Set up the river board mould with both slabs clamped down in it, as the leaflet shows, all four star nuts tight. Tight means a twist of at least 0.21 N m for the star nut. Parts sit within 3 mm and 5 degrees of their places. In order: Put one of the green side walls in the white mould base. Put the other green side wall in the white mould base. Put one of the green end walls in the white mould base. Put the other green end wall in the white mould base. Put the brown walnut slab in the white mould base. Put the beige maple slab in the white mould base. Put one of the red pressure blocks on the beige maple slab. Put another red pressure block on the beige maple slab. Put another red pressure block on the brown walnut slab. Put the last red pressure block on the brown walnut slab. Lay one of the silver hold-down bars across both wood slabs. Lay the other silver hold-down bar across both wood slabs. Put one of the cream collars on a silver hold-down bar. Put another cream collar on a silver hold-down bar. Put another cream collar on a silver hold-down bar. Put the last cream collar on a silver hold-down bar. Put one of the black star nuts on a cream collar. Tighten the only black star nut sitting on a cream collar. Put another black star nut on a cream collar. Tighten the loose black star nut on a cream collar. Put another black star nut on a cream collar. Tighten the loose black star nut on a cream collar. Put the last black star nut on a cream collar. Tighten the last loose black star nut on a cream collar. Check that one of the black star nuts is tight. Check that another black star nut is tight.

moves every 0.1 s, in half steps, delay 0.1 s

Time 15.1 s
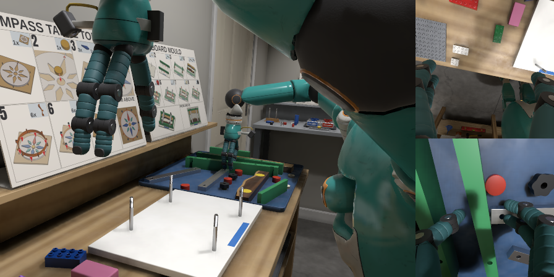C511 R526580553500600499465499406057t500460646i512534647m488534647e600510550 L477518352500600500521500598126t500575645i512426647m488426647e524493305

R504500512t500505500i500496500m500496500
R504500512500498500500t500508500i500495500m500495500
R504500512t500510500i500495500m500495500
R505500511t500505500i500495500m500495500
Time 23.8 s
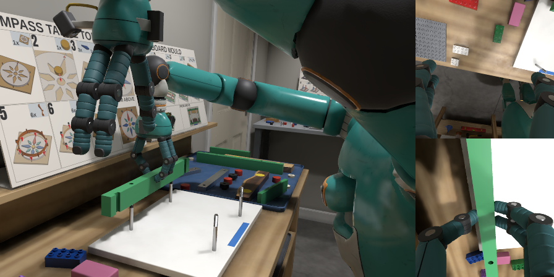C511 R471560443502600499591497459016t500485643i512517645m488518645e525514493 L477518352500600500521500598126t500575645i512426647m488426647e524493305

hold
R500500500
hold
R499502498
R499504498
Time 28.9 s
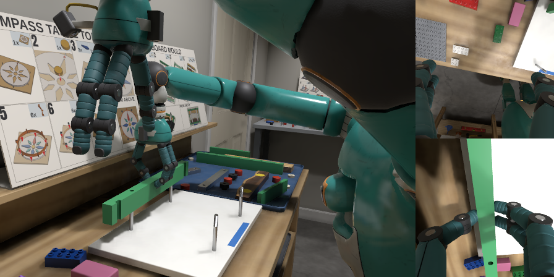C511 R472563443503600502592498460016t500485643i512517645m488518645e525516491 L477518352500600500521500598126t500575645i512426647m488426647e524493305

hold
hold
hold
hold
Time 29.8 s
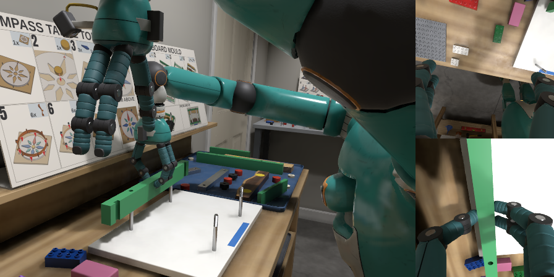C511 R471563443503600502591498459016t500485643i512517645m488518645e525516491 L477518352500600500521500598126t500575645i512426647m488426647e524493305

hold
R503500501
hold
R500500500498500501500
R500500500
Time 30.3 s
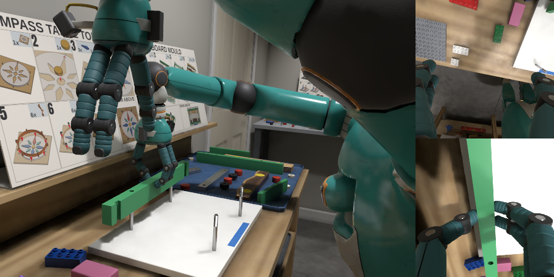C511 R472563443503600502591498459016t500485643i512517645m488518645e525516491 L477518352500600500521500598126t500575645i512426647m488426647e524493305

R501500502498500501500
R501500502
R500500500498500501500
R500500500
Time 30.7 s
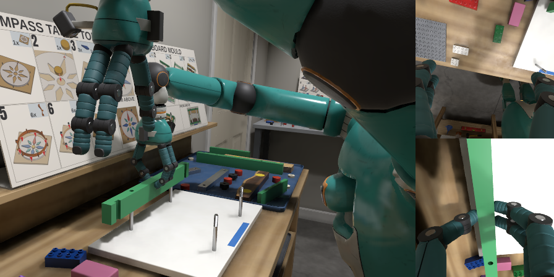C511 R472563443502600501591498459016t500485643i512517645m488518645e525516492 L477518352500600500521500598126t500575645i512426647m488426647e524493305

R500500500
R502500499498500501500
R502500499
hold
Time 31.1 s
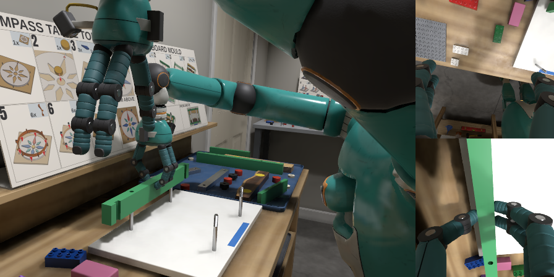C511 R472564443502600500591498459016t500485643i512517645m488518645e525517493 L477518352500600500521500598126t500575645i512426647m488426647e524493305

hold
R500500500
R500502500
R498504501
R498504501
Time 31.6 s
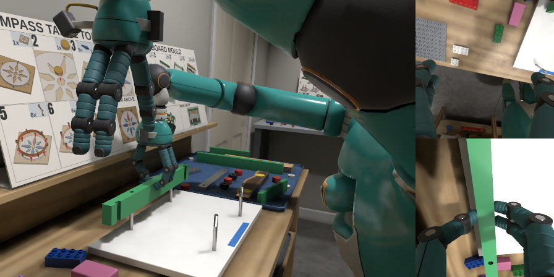C511 R472564443502600500591498459016t500485643i512517645m488518645e525517493 L477518352500600500521500598126t500575645i512426647m488426647e524493305

R500506500
R500508500
R500510500
R502510499
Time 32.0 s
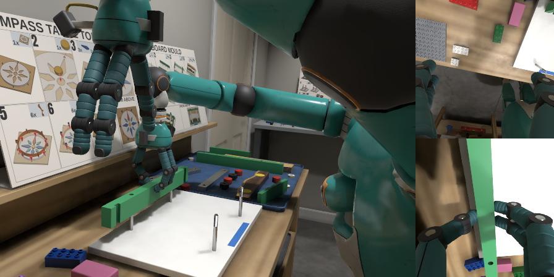C511 R471566443502600500591498459016t500485643i512517645m488518645e525518493 L477518352500600500521500598126t500575645i512426647m488426647e524493305

R502510499
R500508500
R500508500
R500510500
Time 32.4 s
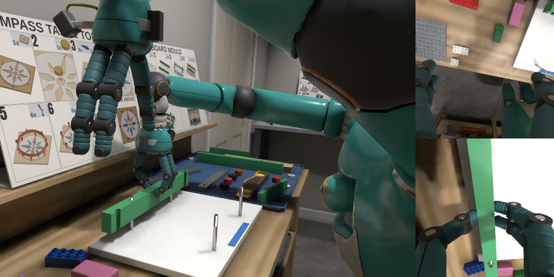C511 R472569443502600500591498459016t500485643i512517645m488518645e525519494 L477518352500600500521500598126t500575645i512426647m488426647e524493305

R500510500
R500508500
R500508500
R500508500
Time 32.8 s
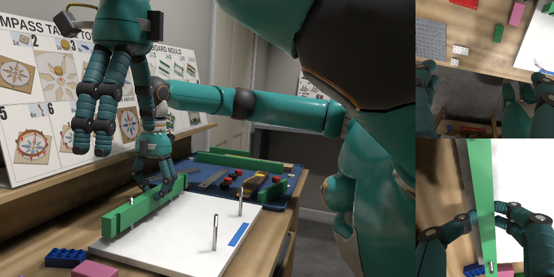C511 R471571443502600500591498459016t500485643i512517645m488518645e525521494 L477518352500600500521500598126t500575645i512426647m488426647e524493305

R500508500
R500508500
R500508500
R500508500
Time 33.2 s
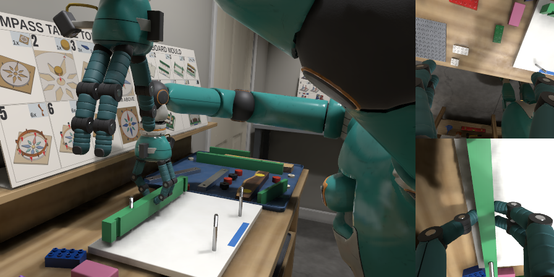C511 R471573443502600500591498459016t500485643i512517645m488518645e525522494 L477518352500600500521500598126t500575645i512426647m488426647e524493305

R502510499
R502510499
R501506502
hold
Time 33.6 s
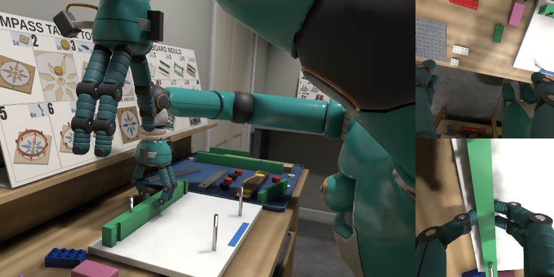C511 R472575443502600500591498459016t500485643i512517645m488518645e525523494 L477518352500600500521500598126t500575645i512426647m488426647e524493305

hold
R500498500
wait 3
R500500500t500516493i500486495m500487496
Rt500503499i500497499m500498499
Rt500499500i500501500m500501500
Rt500498500i500502500m500502500
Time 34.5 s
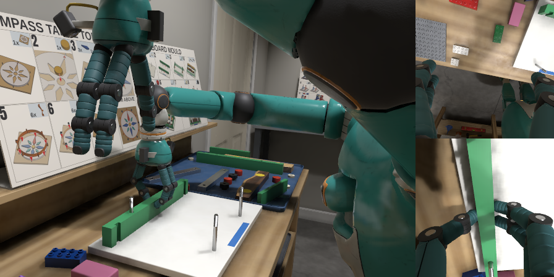C511 R472575443502600500591498459018t500484643i512518645m488519645e525523494 L477518352500600500521500598126t500575645i512426647m488426647e524493305

Rt500497500i500503500m500503500
Rt500494500i500505500m500505500
Rt500491502i500506501m500506501
Ri500505501m500504501
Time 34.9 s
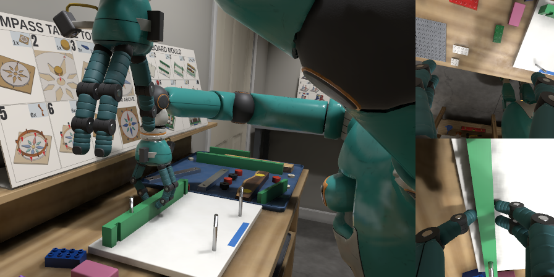C511 R472575443502600500591498459026t500479643i512522645m488523645e525523494 L477518352500600500521500598126t500575645i512426647m488426647e524493305

hold
Rt500497501i500502501m500501501
hold
Ri500501500
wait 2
R500494500
R500486500
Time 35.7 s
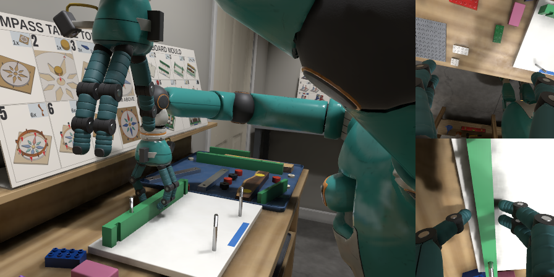C511 R472575443502600500591498459037t500472646i512527646m488527647e525523494 L477518352500600500521500598126t500575645i512426647m488426647e524493305

R502468499
R504448500500502500500
R513430512501506502500
R523426527501512502500
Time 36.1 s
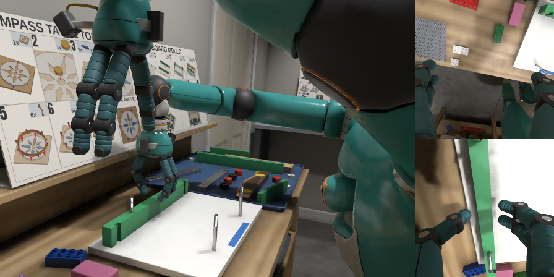C511 R472568443502600499591498459038t500472646i512527646m488527647e525520494 L477518352500600500521500598126t500575645i512426647m488426647e524493305

R534448552500520500500
R543478575502526499500e535486577
R547494584502530499500
R547494584499530498500
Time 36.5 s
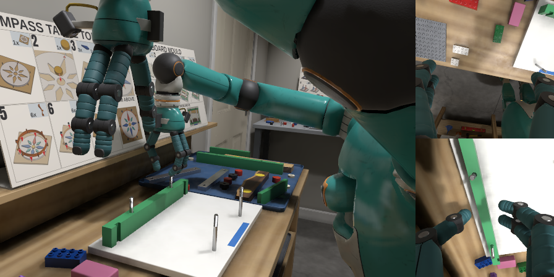C511 R479557454500600500584500446038t500472646i512527646m488527647e530514506 L477518352500600500521500598126t500575645i512426647m488426647e524493305

R547492584499530498500
R548496585502530499500
R546494586500530500500e564490568
R547494588499530498500
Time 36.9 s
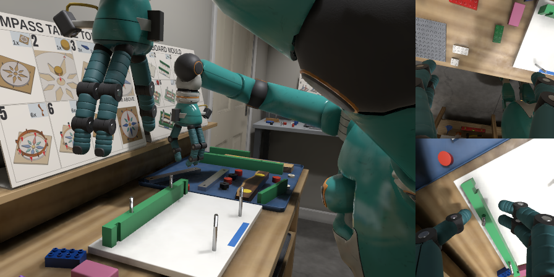C511 R490556473500600500569500428038t500472646i512527646m488527647e542514523 L477518352500600500521500598126t500575645i512426647m488426647e524493305

R546494586499530498500
R546500585501530497500
R543496584502530499500
R541496585502528499500
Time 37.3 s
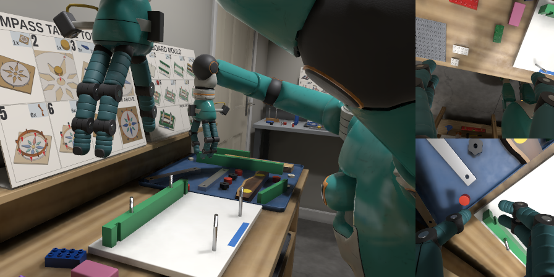C511 R500555492501600500551499414038t500472646i512527646m488527647e558513537 L477518352500600500521500598126t500575645i512426647m488426647e524493305

R542498586500528500500
R542500586500530500500
R542500586500530500500e575484524
R539502586502528499500
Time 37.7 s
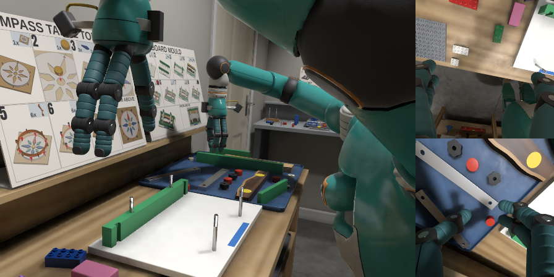C511 R510555511500600500530500405038t500472646i512527646m488527647e575511545 L477518352500600500521500598126t500575645i512426647m488426647e524493305

R538504588502530499500
R537506589500530500500
R537508589500528500500
R539508590500528500500
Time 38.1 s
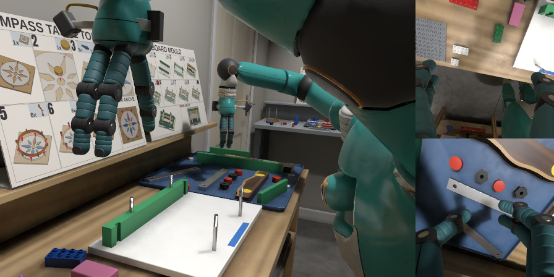C511 R518555531500600500507500400038t500472646i512527646m488527647e590508549 L477518352500600500521500598126t500575645i512426647m488426647e525492305

R539506590502530499500
R537504589502530499500
R537504589500528500500
R536508587500528500500
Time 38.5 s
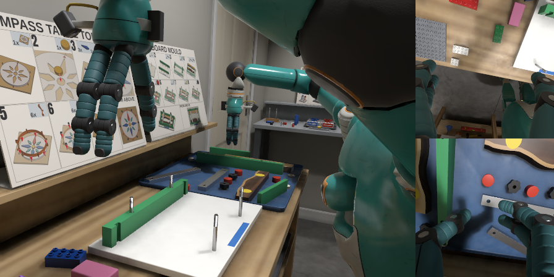C511 R527557551501600500485500401038t500472646i512527646m488527647e601506549 L477518352500600500521500598126t500575645i512426647m488426647e525492305

R532524580502528499500
R527540567502522499500
R516552541502512499500
R505554511501504502500
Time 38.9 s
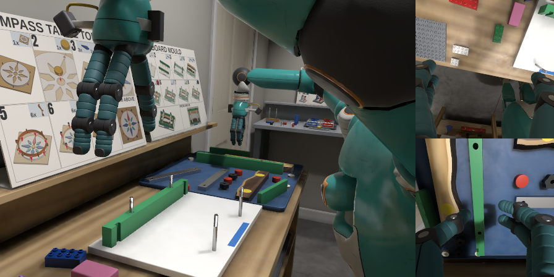C511 R534562569501600499465500406038t500472646i512527646m488527647e606505549 L477518352500600500521500598126t500575645i512426647m488426647e525492305

R499542498
R500524500
R500512500
hold
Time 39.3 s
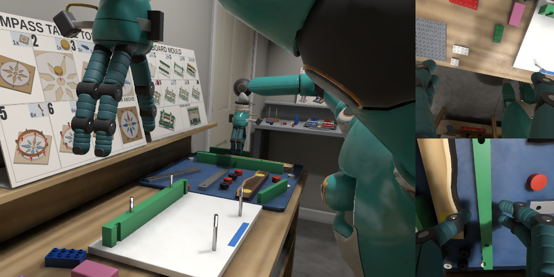C511 R535571570500600500464500407038t500472646i512527646m488527647e606506549 L477518352500600500521500598126t500575645i512426647m488426647e525492305

hold
hold
R500504500
R500510500t500501500m500499500
R500520500i500499500
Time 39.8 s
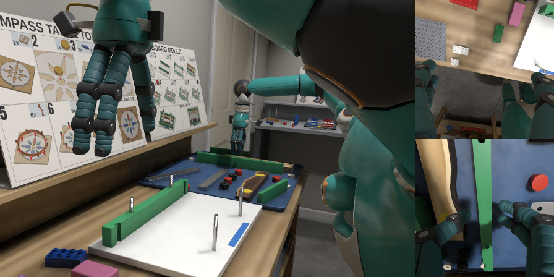C511 R535572570500600500464500407038t500472646i512527646m488527647e606506549 L477518352500600500521500598126t500575645i512426647m488426647e524492305

R500526500i500500501
R500530500t500505499i500496500m500496499
R500528500t500502500i500498500m500498500
R500522500t500506499i500496499m500495499
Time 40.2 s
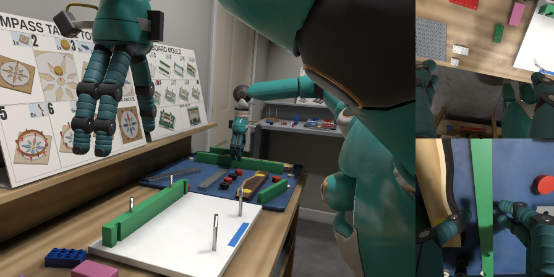C511 R535577570500600500464500407035t500474646i512526647m488525647e605507549 L477518352500600500521500598126t500575645i512426647m488426647e524492305

R500514500t500499500i500499500m500500501
Rm500501500
hold
Rt500504500i500496500m500495500
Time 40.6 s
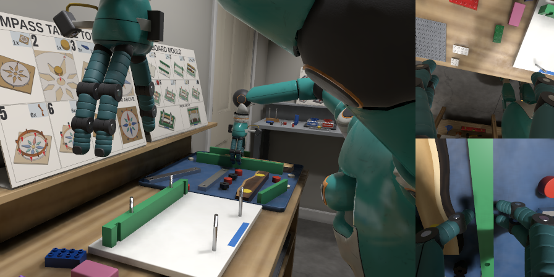C511 R535581570500600500464500407031t500475645i512524647m488524647e605508549 L477518352500600500521500598126t500575645i512426647m488426647e524492305

Rt500504500i500495500m500495500
Rt500504500i500495500
Rt500504500i500495500m500495500
Rt500504500i500495500m500495500
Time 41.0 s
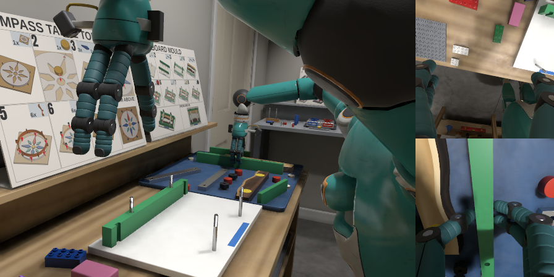C511 R535581570500600500464500407023t500479645i512519647m488519647e605508549 L477518352500600500521500598126t500575645i512426647m488426647e524492305

Rt500504500i500495500m500495500
Rt500505498i500495498m500496498
Rt500517492i500486494m500486494
Rt500529484i500477489m500477489
Rt500532482i500475488m500475488
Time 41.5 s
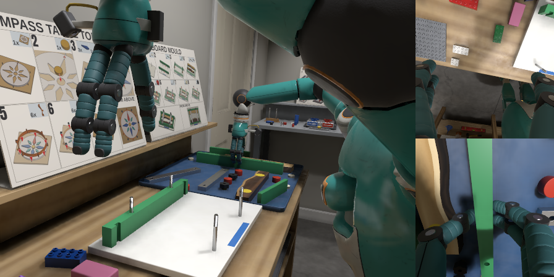C511 R535581570500600500464500407018t500482645i512516647m488516646e605508549 L477518352500600500521500598126t500575645i512426647m488426647e524492305

Ri500475488m500475488
R500498500
R501492502t500530483i500474488m500474488
R501482502
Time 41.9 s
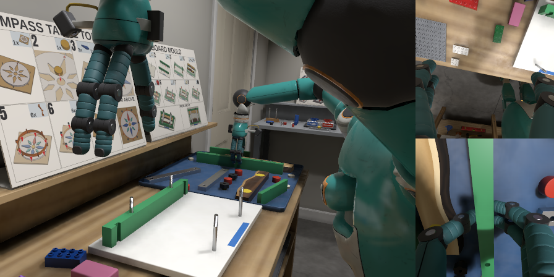C511 R535581570500600500464500407016t500483644i512516646m488516646e605508549 L477518352500600500521500598126t500575645i512426647m488426647e524492305

R501464497
R504450491
R516442474
R526442453500496500500
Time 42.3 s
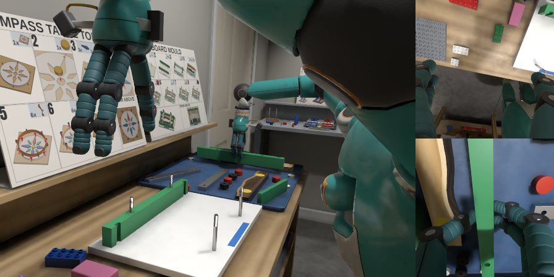C511 R535574570500600500464500407016t500483644i512516646m488516646e607506549 L477518352500600500521500598126t500575645i512426647m488426647e525492305

R529448438500492500500e542482490
R524456429500488500500
R510462427498480501500
R498468427499472498500
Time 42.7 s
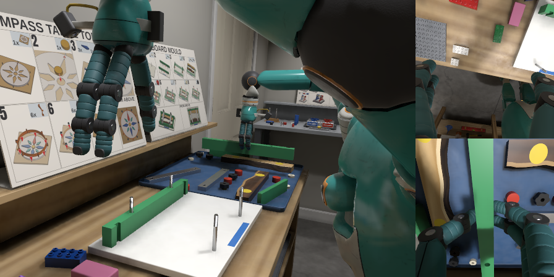C511 R541563557499600501469500405016t500483644i512516646m488516646e615502547 L477518352500600500521500598126t500575645i512426647m488426647e524493305

R487474430499470498500
R481480433499470498500
R479482437498468501500
R479484437498468501500
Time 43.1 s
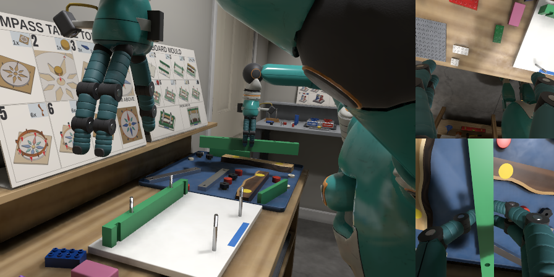C511 R539557542500600501490501400016t500483644i512516646m488516646e613502547 L477518352500600500521500598126t500575645i512426647m488426647e524493305

R480488434499470498500
R479490432500470500500
R478490430500470500500
R477490429500470500500
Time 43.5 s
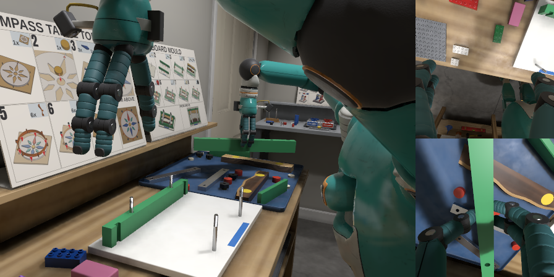C511 R534554527500600500515500401016t500483644i512516646m488516646e605503548 L477518352500600500521500598126t500575645i512426647m488426647e524493305

R477494424498468501500
R477496424498468501500
R477496424499470498500
R475498421499470498500
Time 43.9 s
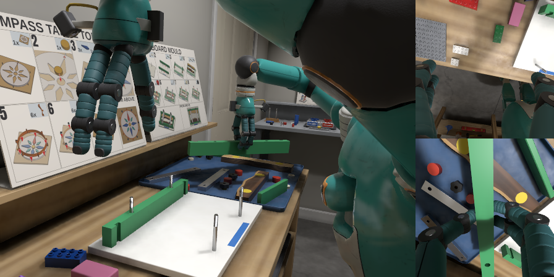C511 R529553511500600500538500407016t500483644i512516646m488516646e593506548 L477518352500600500521500598126t500575645i512426647m488426647e524493305

R474498419500470500500
R474498419500470500500e421508477
R476498418498470501500
R477498420498470501500
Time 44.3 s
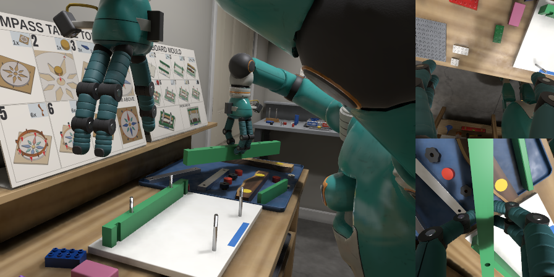C511 R524553493500600500558500419016t500483644i512516646m488516646e575509545 L477518352500600500521500598126t500575645i512426647m488426647e524493305

R477498420500468500500
R476500422500468500500
R477500420498470501500e431502452
R478500417498474501500
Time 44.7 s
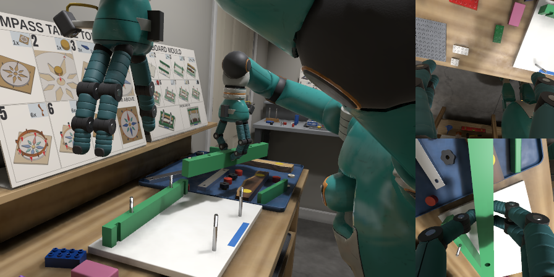C511 R518553475500600500576500435016t500483644i512516646m488516646e557511536 L477518352500600500521500598126t500575645i512426647m488426647e524493305

R480500416500478500500
R480500413500480500500
R483504414500484500500
R486506415498488501500e451498435
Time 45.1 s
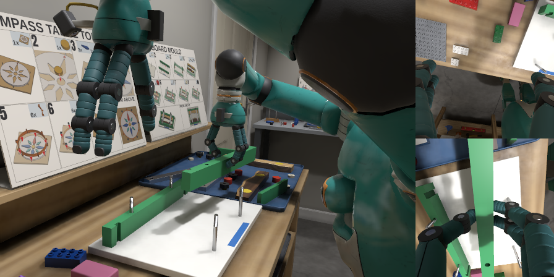C511 R513553456500600500587500450016t500483644i512516646m488516646e542512523 L477518352500600500521500598126t500575645i512426647m488426647e524493305

R487508417498492501500
R486506420498494501500
R489506429500494500500
R494502445
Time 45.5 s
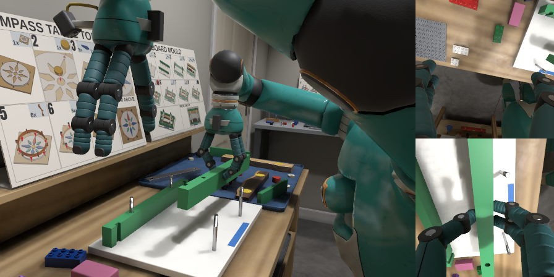C511 R510555438501600500590499456016t500483644i512516646m488516646e532512507 L477518352500600500521500598126t500575645i512426647m488426647e524493305

R497500463498496501500
R498498479
R499498489
hold
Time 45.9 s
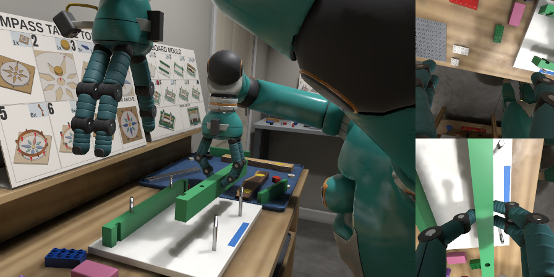C511 R509556428500600500591499459016t500483644i512516646m488516646e528512499 L477518352500600500521500598126t500575645i512426647m488426647e524493305

hold
hold
R504500498
R507500496502498499500
R515502494
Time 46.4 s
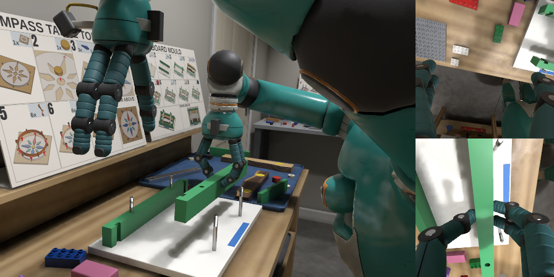C511 R509556428500600499591500459016t500483644i512516646m488516646e528512499 L477518352500600500521500598126t500575645i512426647m488426647e524493305

R520504492499496498500e501496497
R524504490499496498500
R524504490499496498500
R516504492
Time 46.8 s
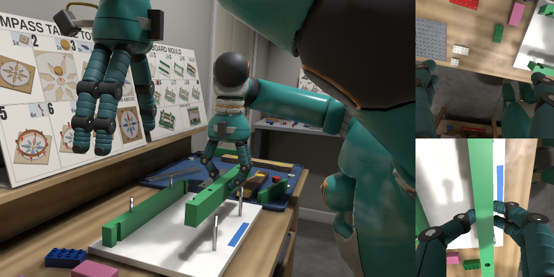C511 R513557426501600500592499462016t500483644i512516646m488516646e528512498 L477518352500600500521500598126t500575645i512426647m488426647e524492305

R509500495500498500500
hold
hold
hold
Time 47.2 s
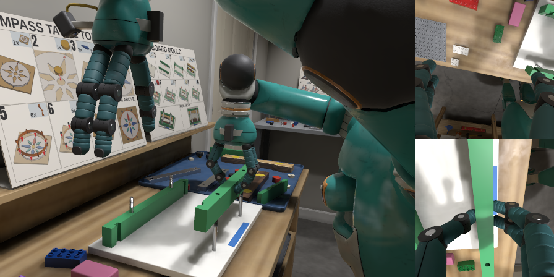C511 R516558425502600500593498463016t500483644i512516646m488516646e527512498 L477518352500600500521500598126t500575645i512426647m488426647e524493305

R500498500499500498500
R499500498
R497502499
R498504501
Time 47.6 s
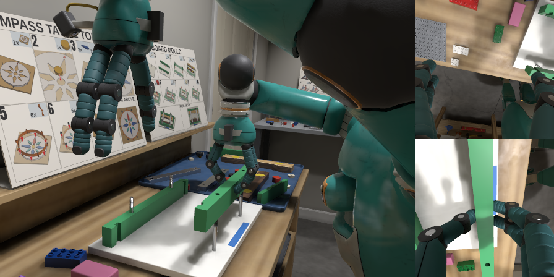C511 R516558425502600499593497463016t500483644i512516646m488516646e527513498 L477518352500600500521500598126t500575645i512426647m488426647e524493305

R500504500
R500506500
R500506500
R500506500
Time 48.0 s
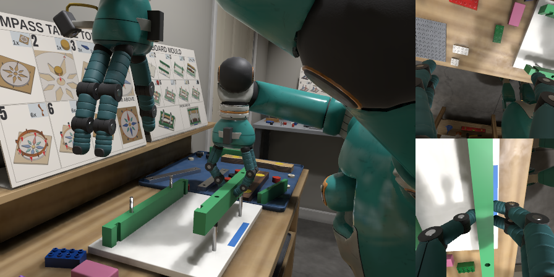C511 R516559425503600499593497463016t500483644i512516646m488516646e527513498 L477518352500600500521500598126t500575645i512426647m488426647e524493305

R500506500
R500504500
R500504500
R502504499
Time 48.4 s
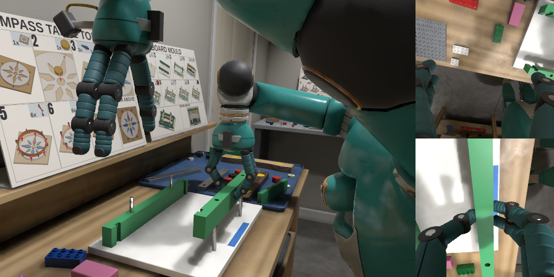C511 R516561425503600499593497463016t500483644i512516646m488516646e527514498 L477518352500600500521500598126t500575645i512426647m488426647e524493305

R502506499
R500506500
R500504500
R500504500
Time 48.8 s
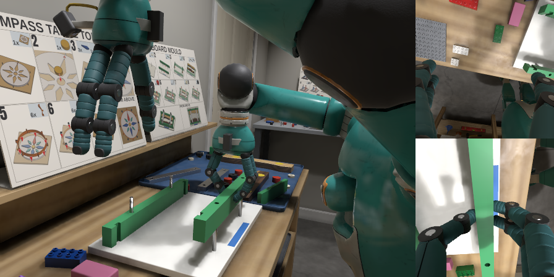C511 R516562425502600499593497463016t500483644i512516646m488516646e527515498 L477518352500600500521500598126t500575645i512426647m488426647e524493305

R500504500
R500502500
hold
hold
R502500499
